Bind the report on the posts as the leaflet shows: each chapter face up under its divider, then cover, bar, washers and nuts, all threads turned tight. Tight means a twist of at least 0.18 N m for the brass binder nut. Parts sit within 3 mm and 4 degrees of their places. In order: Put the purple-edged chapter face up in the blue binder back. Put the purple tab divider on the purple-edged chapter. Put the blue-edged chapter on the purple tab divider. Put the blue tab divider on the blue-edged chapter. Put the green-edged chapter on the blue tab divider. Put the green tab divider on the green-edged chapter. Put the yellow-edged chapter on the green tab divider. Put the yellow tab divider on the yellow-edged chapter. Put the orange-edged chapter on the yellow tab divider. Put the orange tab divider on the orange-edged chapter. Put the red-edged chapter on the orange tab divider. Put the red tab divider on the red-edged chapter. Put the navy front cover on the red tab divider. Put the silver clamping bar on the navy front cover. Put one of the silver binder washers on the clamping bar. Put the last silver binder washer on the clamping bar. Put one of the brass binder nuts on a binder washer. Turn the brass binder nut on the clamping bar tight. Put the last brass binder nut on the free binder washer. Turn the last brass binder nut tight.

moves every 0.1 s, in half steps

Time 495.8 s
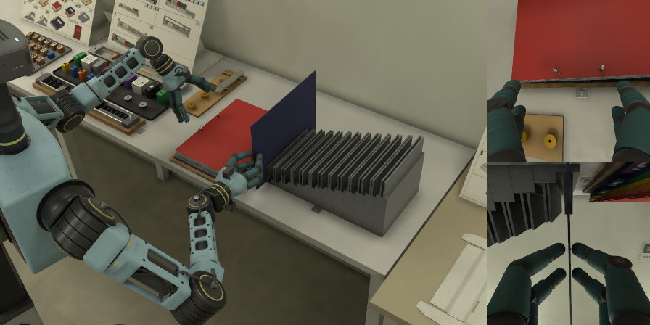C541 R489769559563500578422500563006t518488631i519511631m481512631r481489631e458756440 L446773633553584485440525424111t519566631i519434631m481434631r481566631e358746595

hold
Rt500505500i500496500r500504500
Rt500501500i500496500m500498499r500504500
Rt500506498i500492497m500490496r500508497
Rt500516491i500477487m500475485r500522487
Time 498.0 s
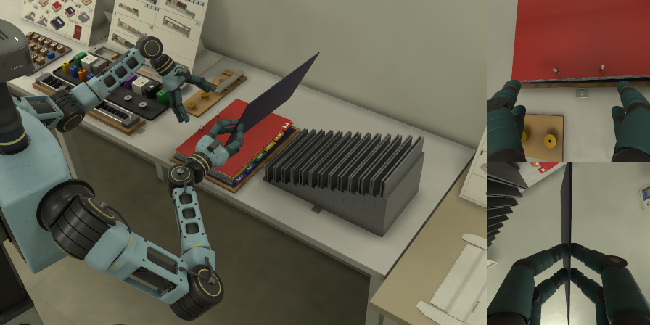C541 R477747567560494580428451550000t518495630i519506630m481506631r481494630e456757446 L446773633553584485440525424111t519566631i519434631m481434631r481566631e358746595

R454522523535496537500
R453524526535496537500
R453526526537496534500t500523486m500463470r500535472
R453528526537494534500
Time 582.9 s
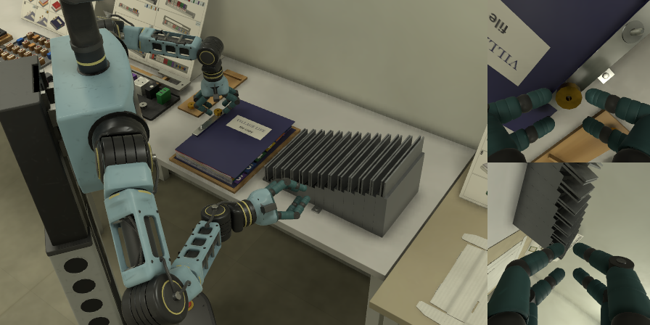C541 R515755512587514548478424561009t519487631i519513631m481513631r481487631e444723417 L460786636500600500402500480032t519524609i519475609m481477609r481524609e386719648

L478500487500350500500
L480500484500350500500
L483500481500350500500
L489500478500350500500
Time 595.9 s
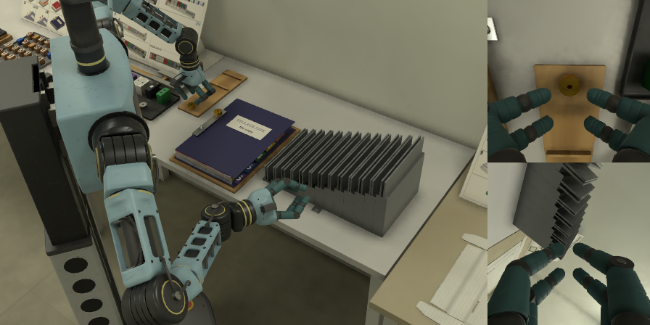C541 R515755512587514548478424561009t519487631i519513631m481513631r481487631e444723417 L442791660500600500422500562035t519526610i519475610m481475610r481525610e384685655

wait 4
L500498498
hold
hold
L497512497
L497524497
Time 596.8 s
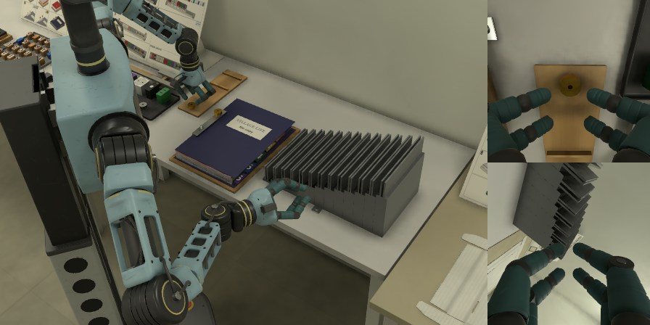C541 R515755512587514548479424561009t519487631i519513631m481513631r481487631e444723417 L442792660500600500422500562035t519526610i519475610m481475610r481525610e384686655

L495532497
L497526497502500500500
L497518497
hold
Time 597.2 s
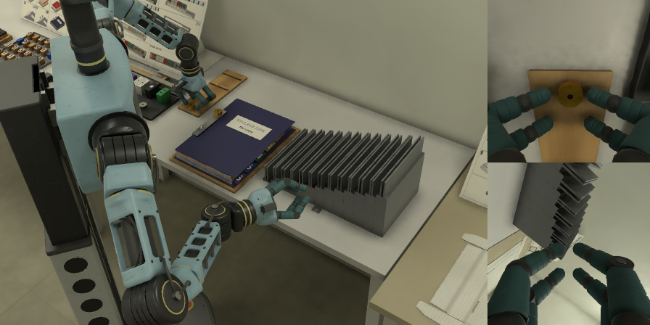C541 R515755512587514548479424561009t519487631i519513631m481513631r481487631e444723417 L441796659500600500422500562035t519526610i519475610m481475610r481525610e385690655

L498502499
Lt500496499i500504499m500504499r500496499
hold
Li500504499m500504499r500496499
Lt500495500i500505500m500505500r500495500
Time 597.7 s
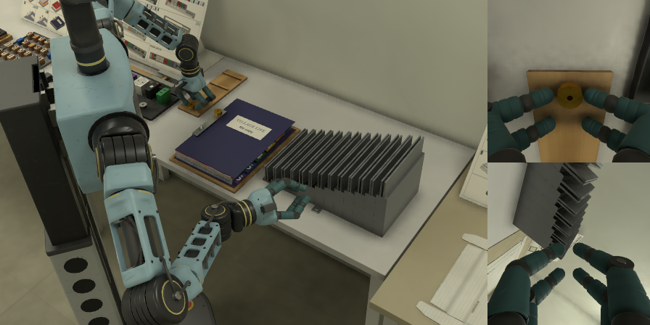C541 R515755512587514548479424561009t519487631i519513631m481513631r481487631e444723417 L441797660500600500422500562028t519522609i519478609m481478609r481522609e385690655

Lt500495500i500505500m500505500r500495500
Lt500495500i500505500m500505500r500495500
Lt500499500i500502500m500505500r500495500
Lt500501500i500499500m500505500r500495500
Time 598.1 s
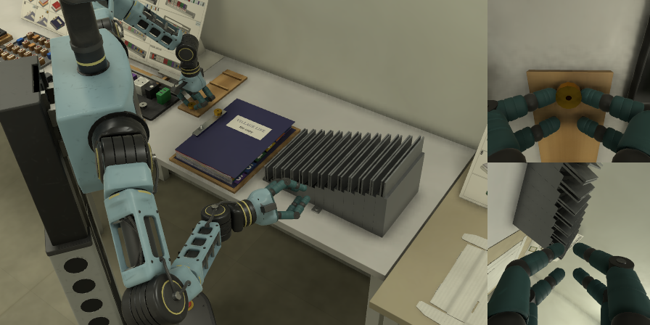C541 R515755512587514548478424561009t519487631i519513631m481513631r481487631e444723417 L441797659500600500422500562021t519518610i519481609m481483609r481517609e385690655

Lm500505500r500495500
Lm500505500r500495500
Lm500505500r500495500
Lm500505500r500495500
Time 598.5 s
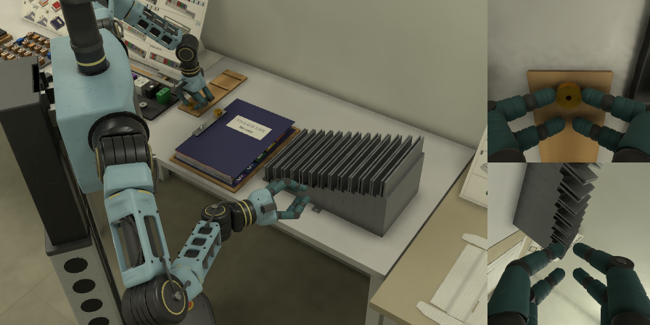C541 R515755512587514548479424561009t519487631i519513631m481513631r481487631e444723417 L441797659500600500422500562023t519519610i519480609m481489609r481511609e385690655

Lm500505500r500495500
Lm500505500r500495500
Lt500498499i500503499m500501499r500499499
Lt500495497i500507496m500504496r500496496
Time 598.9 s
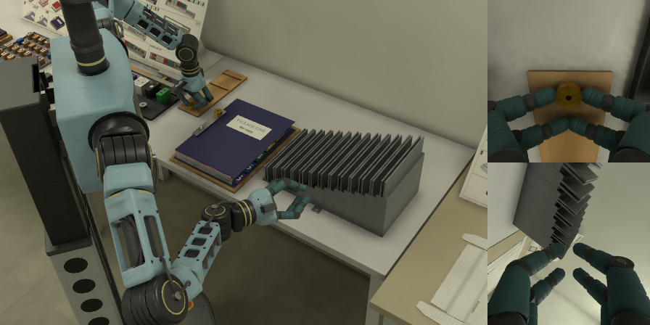C541 R515755512587514548479424561009t519487631i519513631m481513631r481487631e444723417 L441797659500600500422500562023t519519609i519480609m481493609r481507609e385690655

Lt500493496i500511494m500507494r500493494
Lt500493496m500508494r500492494
hold
hold
L498490499
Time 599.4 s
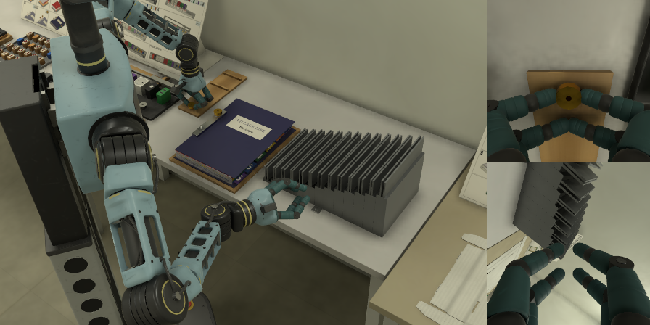C541 R515755512587514548478424561009t519487631i519513631m481513631r481487631e444723417 L441797659500600500422500562018t519517608i519482608m481495607r481506607e385690655

L500480498
L499466496
L502454491
L508444471
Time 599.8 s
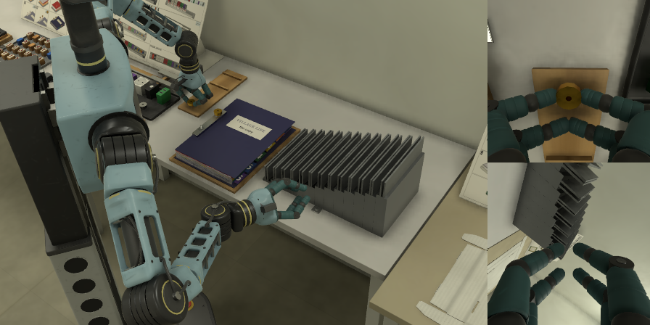C541 R515755512587514548478424561009t519487631i519513631m481513631r481487631e444723417 L441792659500600501422500562018t519517608i519482608m481495607r481506607e384686655

L517438449
L525436424
L530442411
L532460402
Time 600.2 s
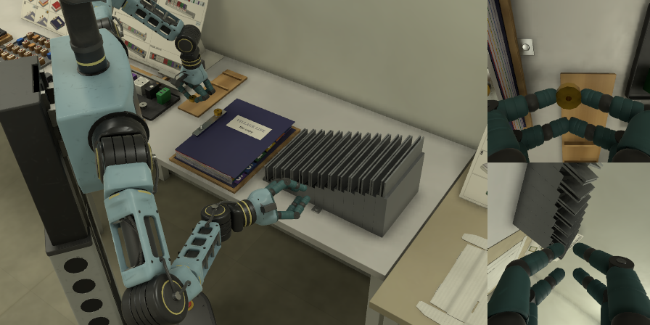C541 R515755512587514548478424561009t519487631i519513631m481513631r481487631e444723417 L445783649500600501422500562018t519517608i519482608m481495607r481506607e384681655

L534478400
L534494400
L534502400
L529504407
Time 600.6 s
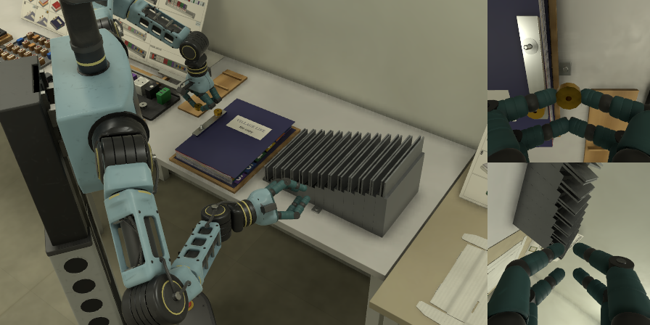C541 R515755512587514548479424561009t519487631i519513631m481513631r481487631e444723417 L451780633500600501422500562018t519517608i519482608m481495607r481506607e386692655

L526504420
L518502444
hold
hold
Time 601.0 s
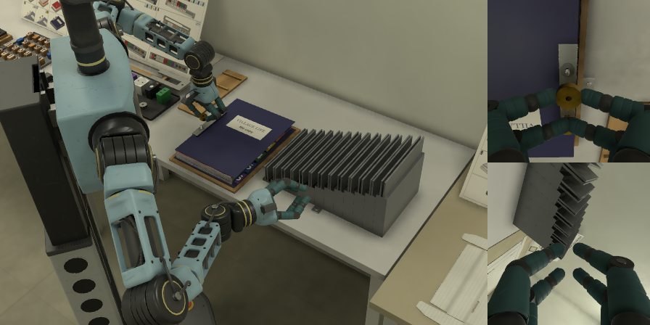C541 R515755512587514548479424561009t519487631i519513631m481513631r481487631e444723417 L454781623500600501422500562018t519517608i519482608m481495607r481506607e388704654

hold
hold
L489502488
L481504480
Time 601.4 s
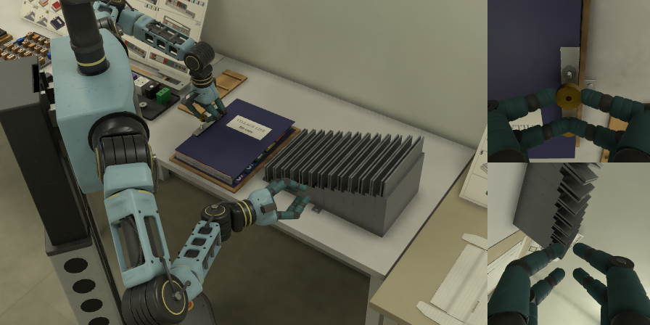C541 R515755512587514548479424561009t519487631i519513631m481513631r481487631e444723417 L454781622500600501422500562018t519517608i519482608m481495607r481506607e388704654

L481508480
L489508486
L495508495
L498508499
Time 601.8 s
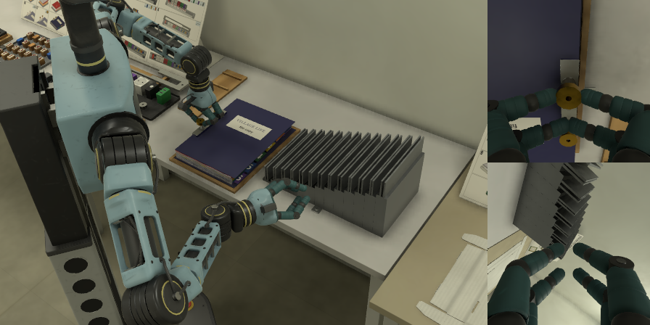C541 R515755512587514548479424561009t519487631i519513631m481513631r481487631e444723417 L452783620500600501422500562018t519517608i519482608m481495607r481506607e388704654

L498508500
L498510499
L498512499
L498516499
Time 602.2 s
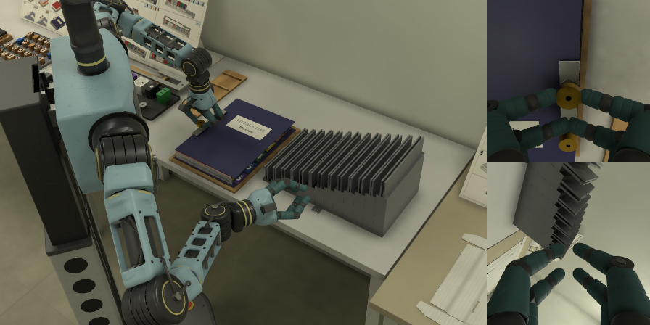C541 R515755512587514548479424561009t519487631i519513631m481513631r481487631e444723417 L452785619500600500422500562018t519517608i519482608m481495607r481506607e388705653

hold
hold
hold
L505502495500542500500t500493496i500512492m500509493r500491493
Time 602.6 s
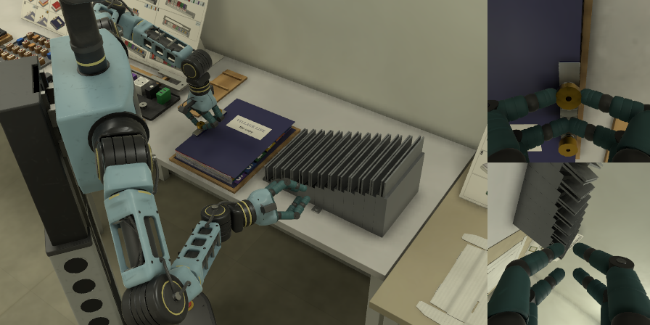C541 R515755512587514548479424561009t519487631i519513631m481513631r481487631e444723417 L452786619500600500422500563018t519517608i519482608m481495607r481506607e388706653

L509502488500586500500t500489492i500518486m500514487r500486487
L510502483500622500500t500487491i500519484m500516485r500484485
L510500479500634498500i500519485
L505500478500638498500
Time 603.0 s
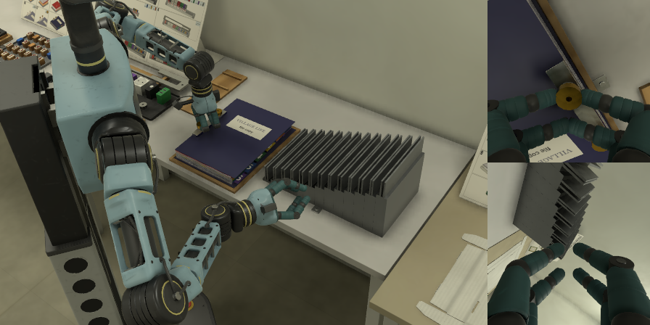C541 R515755512587514548479424561009t519487631i519513631m481513631r481487631e444723417 L453786617500600500475500597017t519517608i519483608m481495607r481505607e389709653

L500500475500638498500
L496500476500638500500
L493500477500638500500
L489500478500638500500
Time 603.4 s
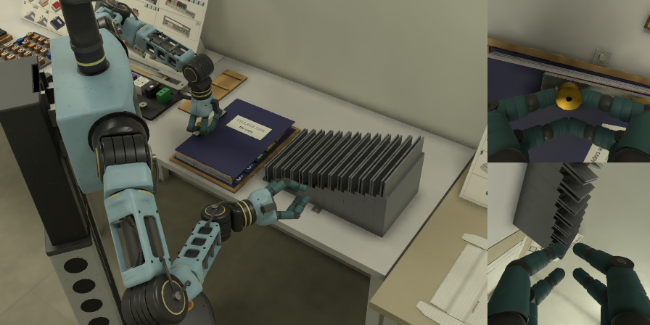C541 R515755512587514548478424561009t519487631i519513631m481513631r481487631e444723417 L453786613500600499551500586017t519517608i519483608m481495607r481505607e391709652

L485500481500640498500
L482500484500640498500
L480500486500638498500
L477500491500638500500
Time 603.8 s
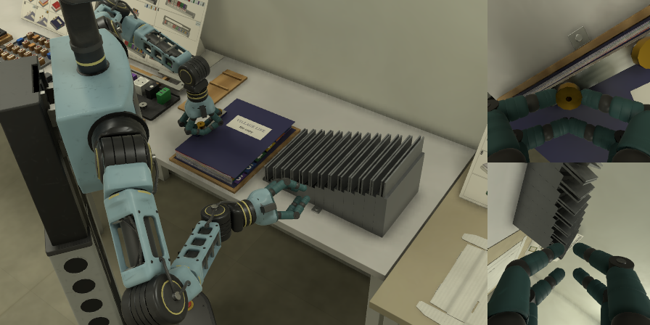C541 R515755512587514548478424561009t519487631i519513631m481513631r481487631e444723417 L450786611501600499597499525017t519517608i519483608m481495607r481505607e390708653

L478500495500634500500
L481500496500616500500
L483500498500592500500
L489500498500558500500
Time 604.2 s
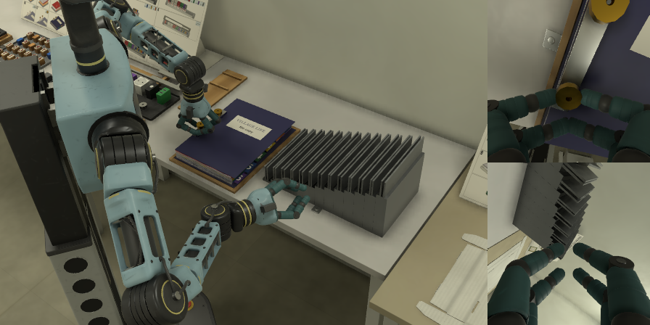C541 R515755512587514548478424561009t519487631i519513631m481513631r481487631e444723417 L447786611500600499593499463017t519517608i519483608m481495607r481505607e389705654

L493500497500530500500
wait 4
Lt500493496i500511493m500508493r500491493
Lt500501500i500501500m500499500r500499500
Lt500502500i500498500m500498500r500502500
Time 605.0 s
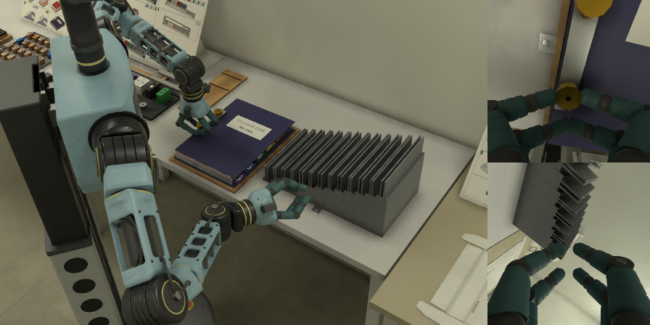C541 R515755512587514548478424561009t519487631i519513631m481513631r481487631e444723417 L447786611500600499590499455018t519517608i519482608m481494607r481505607e389704654

Lt500504500i500496500m500496500r500504500
Lt500508502i500493502m500486500r500515500
Lt500508503i500492503m500484501r500516501
Lt500504501i500495502r500514501
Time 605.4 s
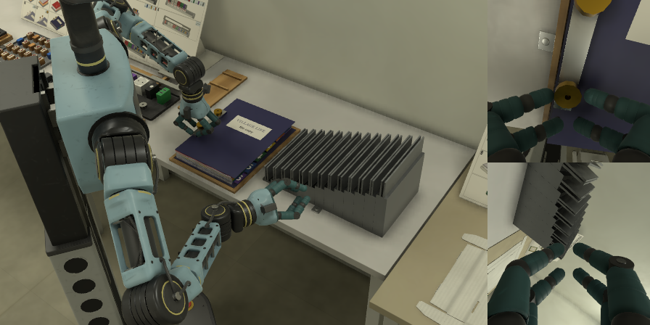C541 R515755512587514548479424561009t519487631i519513631m481513631r481487631e444723417 L447786611500600499590499456032t519524610i519476610m481484608r481516608e389704654

Lt500500499i500500499
L502498500500474500500t500498499
L510494498502428501500
L518494498502386501500m500499500
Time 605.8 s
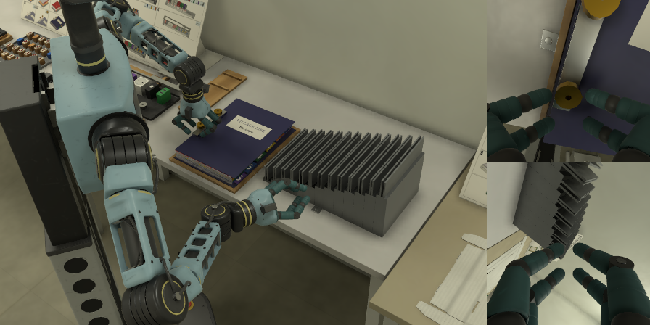C541 R515755512587514548479424561009t519487631i519513631m481513631r481487631e444723417 L447786611500600499595500468032t519524609i519476609m481477609r481524609e389705654

L520496499502360501500
L521498503502352500500
L520498508500348500500
L519498512500348500500
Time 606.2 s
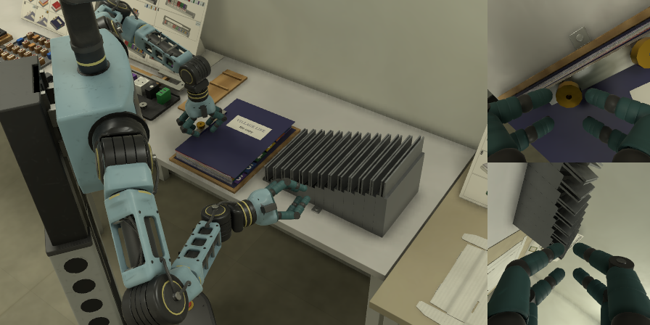C541 R515755512587514548479424561009t519487631i519513631m481513631r481487631e444723417 L451785611500600500589500546031t519524609i519476609m481476609r481524609e391708653

L516498517500348500500
L511500520502348500500
L505500521502348500500
L501500522500348500500
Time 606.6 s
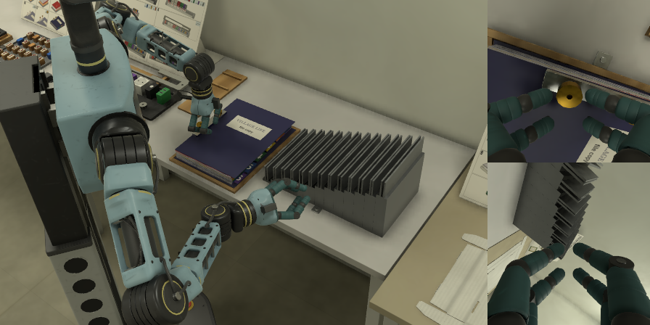C541 R515755512587514548479424561009t519487631i519513631m481513631r481487631e444723417 L454785614500600500523500597031t519524609i519476609m481476609r481524609e391710652

L495500524500348500500
L491498523500348500500
L487498522500348500500
L483500516500348500500
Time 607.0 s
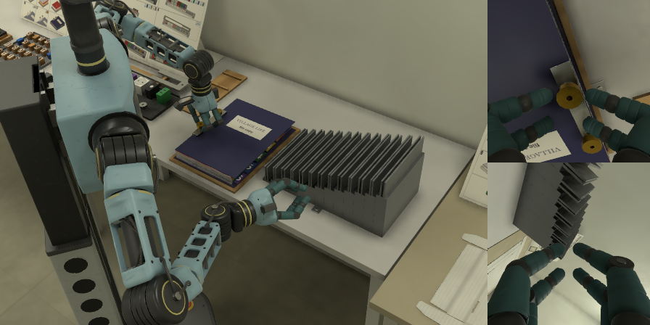C541 R515755512587514548478424561009t519487631i519513631m481513631r481487631e444723417 L453785618500600500442500581031t519524609i519476609m481476609r481524609e388707653

L480500513500348500500
L477498507500348500500
L474498504500348502500
L475498498500346502500
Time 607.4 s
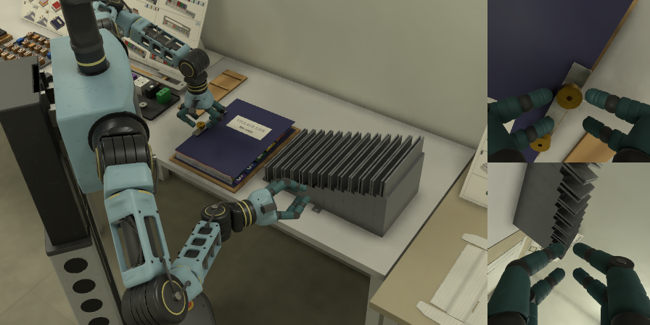C541 R515755512587514548478424561009t519487631i519513631m481513631r481487631e444723417 L449785620500600500400500509031t519524609i519476609m481476609r481524609e386703654

L476500493500346500500
L477500489500348500500
L478500485500348500500
L483498479500348500500
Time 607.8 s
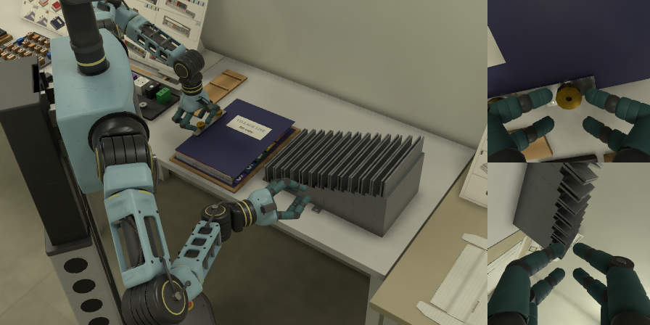C541 R515755512587514548478424561009t519487631i519513631m481513631r481487631e444723417 L446785619500600500428500430031t519524609i519476609m481476609r481524609e385700654

L487498478500348500500
L493498477500348500500
L496500476500348500500
L501500477500362502500
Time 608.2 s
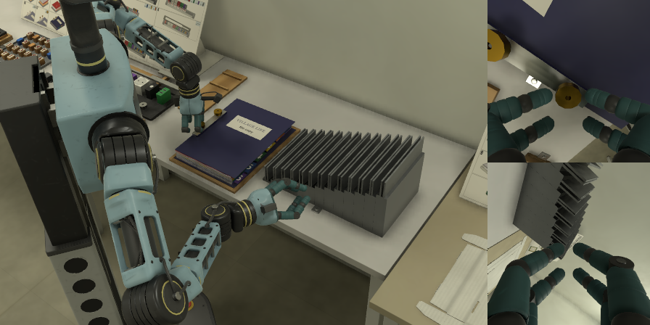C541 R515755512587514548479424561009t519487631i519513631m481513631r481487631e444723417 L445785615500600500506500400031t519524609i519476609m481476609r481524609e385702654

L504500483500390502500
L505498485500414500500
L504500489500430500500
L505498488500438500500e485548481
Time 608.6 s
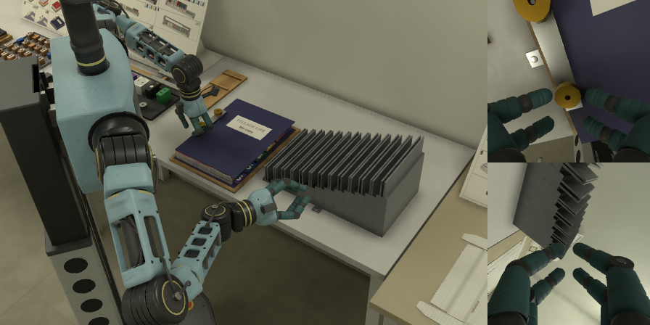C541 R515755512587514548479424561009t519487631i519513631m481513631r481487631e444723417 L445785613500600500559500419031t519524609i519476609m481476609r481524609e384707652

L504500491500452500500e472566470
L501500496502470500500t500499500i500501500m500501500r500499500e473556471
L496500501502486500500t500495500i500505500m500505500r500495500
hold
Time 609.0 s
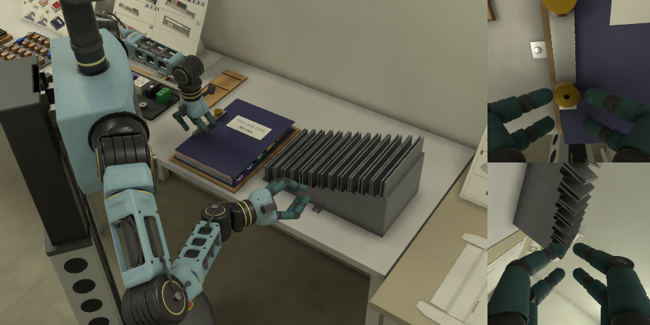C541 R515755512587514548478424561009t519487631i519513631m481513631r481487631e444723417 L446785612500600499575500434029t519522609i519477609m481477609r481523609e381715648

Lt500495500i500505500m500505500r500495500
Lt500495500i500505500m500505500r500495500
Lt500499500i500501500m500501500r500499500
Lt500495496i500508495m500507495r500493495
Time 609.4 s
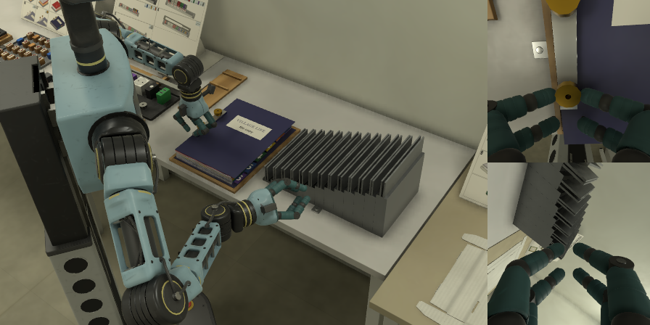C541 R515755512587514548479424561009t519487631i519513631m481513631r481487631e444723417 L446785612500600500575500434021t519518610i519480610m481483609r481517609e380715648

Lt500490492i500515489m500513490r500487490
Lt500489491i500517487m500514489r500486489
L497498503500528500500t500489493i500516489m500510494r500490494
L492498508500574500500t500490495i500514492m500503501r500497501
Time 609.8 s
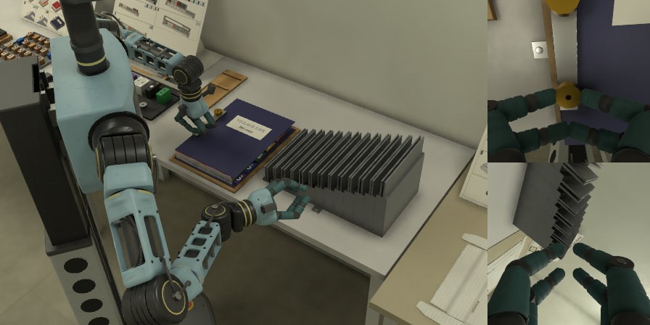C541 R515755512587514548479424561009t519487631i519513631m481513631r481487631e444723417 L446785612500600500573500432018t519517608i519482608m481494601r481506600e380715648

L489498515500614500500t500492496i500513493m500499503r500501503
L490498519500636498500t500493497i500511494m500498503r500502503
L495498522500644498500t500494497i500510494m500497502r500503502
L499498523498646499500t500495498i500509495m500497502r500503502
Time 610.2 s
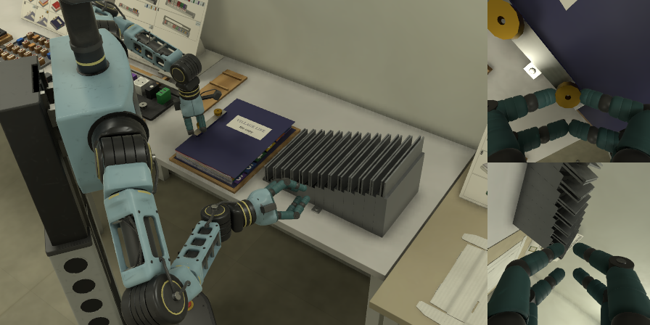C541 R515755512587514548478424561009t519487631i519513631m481513631r481487631e444723417 L444785615500600500513500401019t519517609i519482609m481492604r481508604e382706652

L503498522500648500500t500496498i500507496m500496502r500504502
L509498520500648500500
L512500518500648500500i500507497
L516500515500646500500
